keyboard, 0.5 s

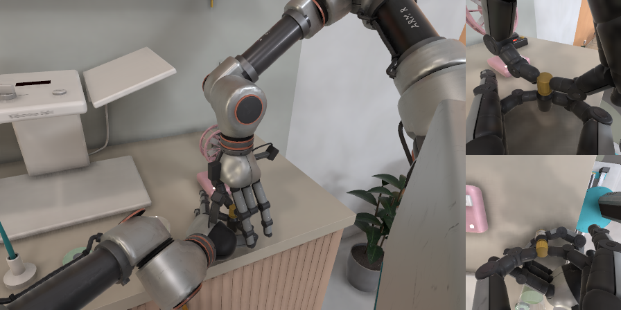R 19 408 495, 1 100 1, 60 0 -80, 13, tips 0 -18 127, 23 78 145, 0 13 128, -23 81 144. L 20 437 507, 38 30 87, 89 12 -43, 17, tips 0 20 128, 23 -84 143, 0 -14 131, -23 -84 143. Base. Camera 1320, 2 49 87, 100 -4 0

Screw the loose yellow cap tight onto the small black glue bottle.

R> a2 r8 q1 x13 middle 0 -1 -1 L> d2 s1 x15 middle 0 0 -1
